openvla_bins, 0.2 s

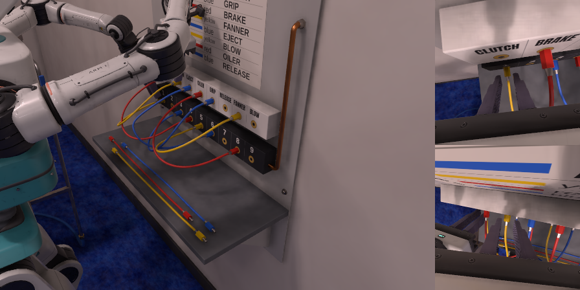R -134 -224 1146, -13 62 77, 56 69 -46, 26. L -225 -186 1288, 29 67 68, 60 42 -68, 26. Camera 687, 1 -85 -53

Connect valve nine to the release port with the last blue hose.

130 128 101 122 137 123 53 118 120 117 127 120 125 53
